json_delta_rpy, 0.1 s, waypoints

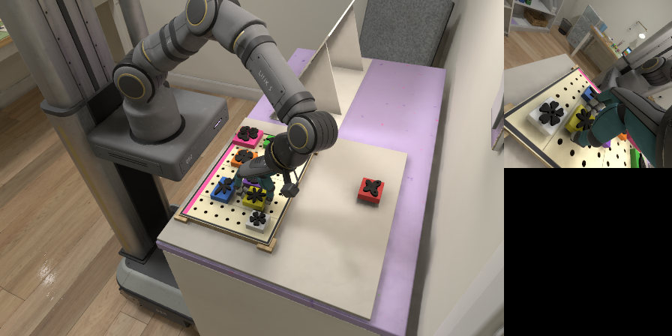R 416 -150 45, 0 0 -100, -100 0 0, 39, tips 13 13 105, 18 64 105, 3 64 105. Camera 645 -577 608, -34 62 -70, 91 41 -7

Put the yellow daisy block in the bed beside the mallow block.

{"arm": {"position": {"x": -0.5, "y": -0.5, "z": -6.3}, "rotation": {"roll": 0.0, "pitch": 0.0, "yaw": -0.5}, "grip": 0.30, "thumb": {"thumb_x": -0.1, "thumb_y": 4.8, "thumb_z": 0.0}, "index": {"index_x": -0.1, "index_y": -3.2, "index_z": -0.1}, "middle": {"middle_x": -0.1, "middle_y": -2.2, "middle_z": 0.0}}}
